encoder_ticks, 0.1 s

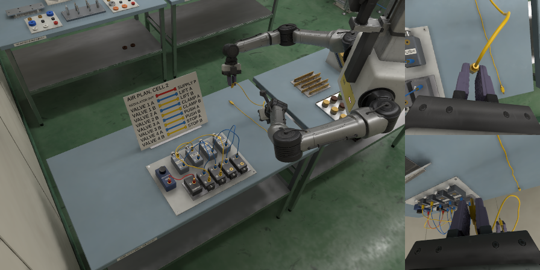R joints 61 44 -70 73 102 -79 -86, 576 -268 217, -15 49 -86, -95 -30 -1, 14. L joints 81 24 -111 116 54 -44 33, 409 -31 218, 15 -49 -86, -95 -30 1, 14. Torso joints 535. Base. Camera 679 1169 1422, 2 -66 -76, -100 -8 4
2747,2546,1248,2880,3204,1149,1072,14,2972,2324,782,3368,2666,1548,2425,14,535,0,0,2048

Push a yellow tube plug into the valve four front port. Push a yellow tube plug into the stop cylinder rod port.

2746,2551,1259,2891,3224,1143,1087,0,2975,2334,790,3376,2661,1561,2417,0,535,0,0,2048
